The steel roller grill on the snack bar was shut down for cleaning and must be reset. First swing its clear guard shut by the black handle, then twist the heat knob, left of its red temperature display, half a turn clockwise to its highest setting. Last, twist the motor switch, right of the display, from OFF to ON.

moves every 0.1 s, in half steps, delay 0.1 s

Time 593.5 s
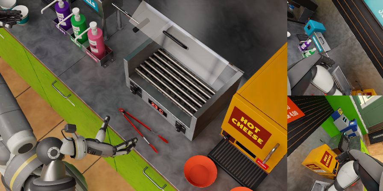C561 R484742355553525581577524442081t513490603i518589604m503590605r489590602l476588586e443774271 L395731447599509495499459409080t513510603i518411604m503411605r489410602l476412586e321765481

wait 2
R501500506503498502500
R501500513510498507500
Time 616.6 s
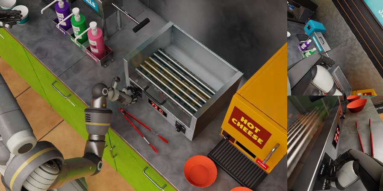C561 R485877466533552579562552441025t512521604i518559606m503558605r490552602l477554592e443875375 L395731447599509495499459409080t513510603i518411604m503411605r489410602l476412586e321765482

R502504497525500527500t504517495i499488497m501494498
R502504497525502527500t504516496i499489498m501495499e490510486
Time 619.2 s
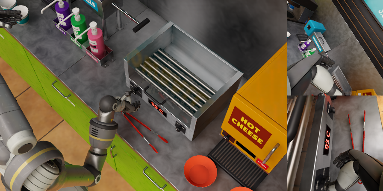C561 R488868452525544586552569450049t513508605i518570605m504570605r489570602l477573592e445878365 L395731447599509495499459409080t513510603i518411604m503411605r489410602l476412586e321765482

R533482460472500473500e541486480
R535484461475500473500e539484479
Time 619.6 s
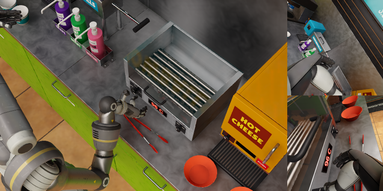C561 R495866444534553577563548439049t513508605i518570605m504570605r489570602l477572592e451876361 L395731447599509495499459409080t513510603i518411604m503411605r489410602l476412586e321765482

R538492463474500474500
R538494463475500473500
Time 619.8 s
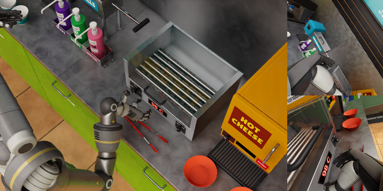C561 R499865439540557571567535435049t513508605i518570605m504570605r489570602l477572592e455874358 L395731447599509495499459409080t513510603i518411604m503411605r489410602l476412586e321765482

R539496462473500472500e535482464
R539498462472500473500e536480462
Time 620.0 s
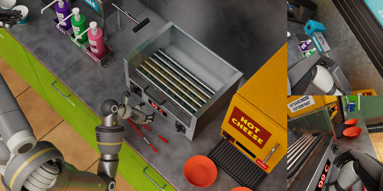C561 R505864434548560564571517431049t513508605i518570605m504570605r489570602l477572592e461872353 L395731447599509495499459409080t513510603i518411604m503411605r489410602l476412586e321765482

R541500463472500473500e531482463
R540502464473500472500e526482462
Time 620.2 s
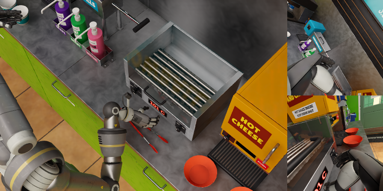C561 R510864429554562558572503430049t513508605i518570605m504570605r489570602l477572592e464870349 L395731447599509495499459409080t513510603i518411604m503411605r489410602l476412586e321765482

R540504464473500472500
R540506464475500473500
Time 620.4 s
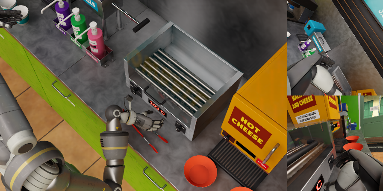C561 R513864426559561553571491431049t513508605i518570605m504570605r489570602l477572592e466869347 L395731447599509495499459409080t513510603i518411604m503411605r489410602l476412586e321765482

R541510465475500473500
R542512468473500472500
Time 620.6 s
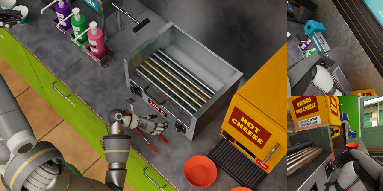C561 R518865422565560547570478432049t513508605i518570605m504570605r489570602l477572592e468867342 L395731447599509495499459409080t513510603i518411604m503411605r489410602l476412586e321765482

R541516470472500473500
R540520472474500474500e515482472
